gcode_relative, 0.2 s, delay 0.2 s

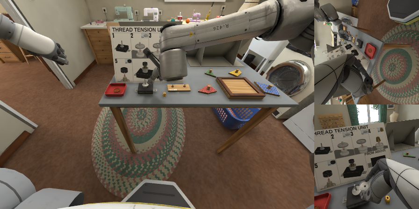R 587 70 890, 28 59 -76, 90 -43 0, 17, tips 15 27 134, 16 72 135, 7 48 68, -11 47 60. L 553 466 982, 64 31 -71, -10 94 32, 12, tips 15 -30 134, 16 -69 135, 7 -49 69, -11 -46 61. Base. Head 5 46. Camera 134 8 1179, 69 5 -72, 8 -100 0

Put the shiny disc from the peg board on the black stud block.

T1 G91 G1 X5.5 Y11.9 Z-0.4 A0.0 B0.0 C0.0 S1.5
T2 G91 G1 X0.0 Y0.0 Z0.0 A0.0 B0.0 C0.0 S0.0
